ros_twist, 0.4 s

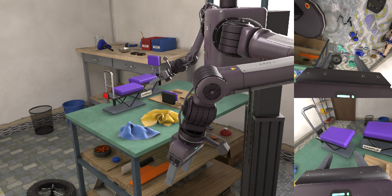R 385 -579 168, 84 -17 -51, -24 -97 -9, 68. L 274 463 181, 26 -14 -95, 56 83 3, 74. Base. Camera 296 1130 630, 8 -95 -32, -100 -6 -5

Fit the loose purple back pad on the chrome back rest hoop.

right_twist: {linear: {x: -0.196, y: -0.003, z: -0.109}, angular: {x: -0.01, y: 0.26, z: -0.82}}
right_gripper: {position: 0.068}
left_twist: {linear: {x: 0.000, y: 0.001, z: 0.000}, angular: {x: 0.00, y: 0.00, z: 0.00}}
left_gripper: {position: 0.074}
cmd_vel: {linear: {x: 0.000, y: 0.000}, angular: {z: 0.000}}
